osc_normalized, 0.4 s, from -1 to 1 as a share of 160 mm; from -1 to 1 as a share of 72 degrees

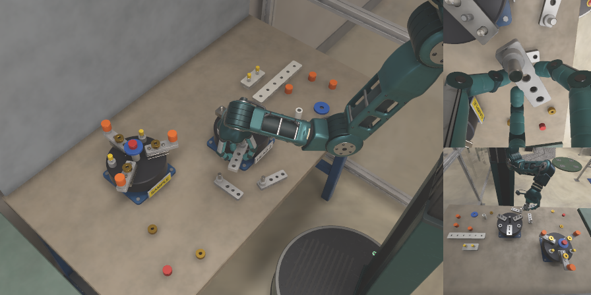R 453 109 154, -4 2 -100, -62 79 4, 27, tips 0 -16 148, 28 16 153, -15 8 149. Camera 120 824 1221, 28 -53 -80, -88 -47 1

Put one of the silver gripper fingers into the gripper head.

[-0.118, -0.327, 0.045, 0.003, 0.013, -0.133, 0.84, 0.000, 0.000, 0.000, 0.000, 0.000, 0.000, 0.000, 0.000, 0.000]
